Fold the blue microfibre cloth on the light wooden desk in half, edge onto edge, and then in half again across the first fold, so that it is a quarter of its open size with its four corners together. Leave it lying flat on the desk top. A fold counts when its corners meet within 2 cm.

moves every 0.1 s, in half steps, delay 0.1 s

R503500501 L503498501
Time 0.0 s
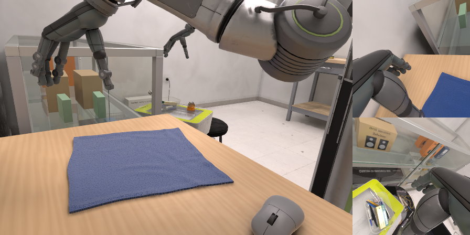C519 R502525622500600500402500521114t518487647i525624648m505625649r485625645l467623622e607499611 L449525380500600500598500479114t518513647i525376648m505376649r485375645l467377622e550498348

R503500501 L512500497500506500500t500497501i500504501m500504500r500504500l500503501
R503498501 L526504494500518500500t500493501i500507501m500507500r500507500l500505503
R505498504 L549510492500528500500t500490501i500510500m500510500r500510500l500507504
R505498504 L568516485500532500500t500489500i500510500m500511500r500511500l500506503
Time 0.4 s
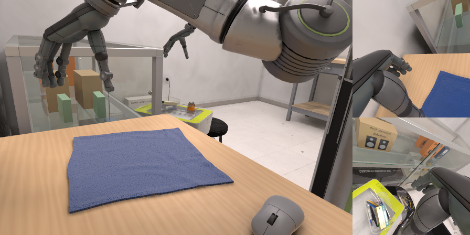C519 R501526622500600500402500521114t518487647i525624648m505625649r485625645l467623622e607499610 L451526379500600500596500473108t518507648i525382650m505381649r485380645l466381624e552498346

L583522479500532500500t500490500i500510500m500511500r500511500l501506503
L587524474500532500500t500490500i500510500m500511500r500511500l500505502
L589526473500534500500t500490500i500510500m500511500r500510500l500506502
L588526471502534499500t500489500i500510500m500511500r500511500l500508502
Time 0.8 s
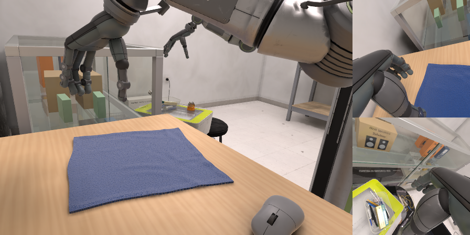C519 R502525622500600500402500521114t518487647i525624648m505625649r485625645l467623622e607499611 L464530376500600499590500456081t518494648i525395649m505395649r485394645l467389628e562498336

L587528474502534499500t500490500i500510500m500511500r500511500l500510501
L587528474502532499500t500490500i500511500m500511500r500511500l500510500
L586530477500532500500t500491500i500511500m500511500r500511500l500510500
L585530475500532500500t500491500i500511500m500511500r500511500l500510500
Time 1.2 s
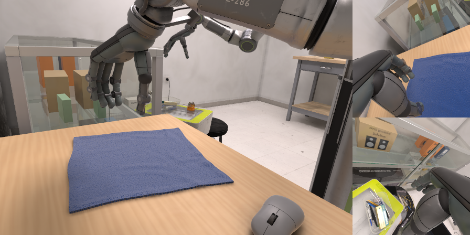C519 R502525622500600500402500521114t518487647i525624648m505625649r485625645l467623622e607499610 L479535371500600500579500439055t518482648i525409649m505409649r485408645l467402630e574494326

R504500502 L585532475500534500500t500491500m500510500r500510500l500511500
L585532475502534499500t500490500i500506500m500505500r500505500l500511500
L585536475501534497500t500497499i500503499r500503500l500505500
L584538476501532497500t501486497i500511498m500505499l500503500
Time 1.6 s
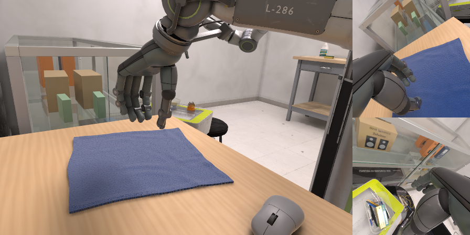C519 R502525622500600500402500521114t518487647i525624648m505625649r485625645l467623622e607499610 L493541367499600500565500424034t518471648i525419649m505419649r485419645l467416630e586491319

L582542477499532498500t500499500i500502500m500501500
L579544477500532500500t500495499i500502500m500502499r500501500
L576548479500532500500t501485496i500506498m500504499
L571552479502534499500t499502501i500498501m500499501
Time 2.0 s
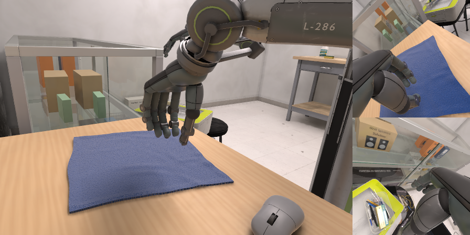C519 R502525622500600500402500521114t518487647i525624648m505625649r485625645l467623622e607499611 L506548363499600500550500413024t518465647i525423649m505422648r485420645l467417630e595488315

L560554483502528499500t499506502i500496501m500498501
L547552489499520498500
L529544494
L517534497
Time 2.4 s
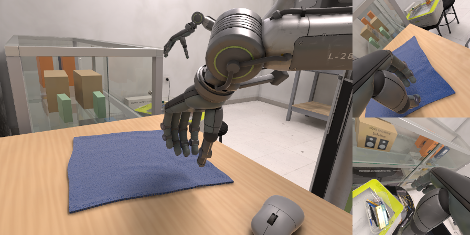C519 R502525622500600500402500521114t518487647i525624648m505625649r485625645l467623622e607499610 L516557360500600500536500407028t518467648i525421649m505421649r485420645l467417630e601490315

L509522499
L504510500500500500500
hold
hold
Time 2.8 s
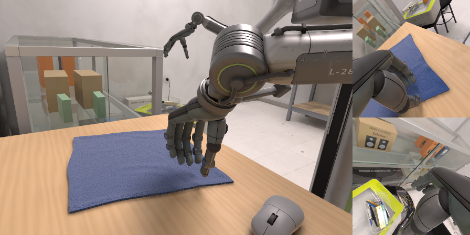C519 R502525622500600500402500521114t518487647i525624648m505625649r485625645l467623622e607499610 L517561359500600500535500406028t518467648i525421649m505421649r485420645l467417630e603493317

hold
hold
L502496503
hold
hold
L504496502
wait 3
L501498502
L498502504
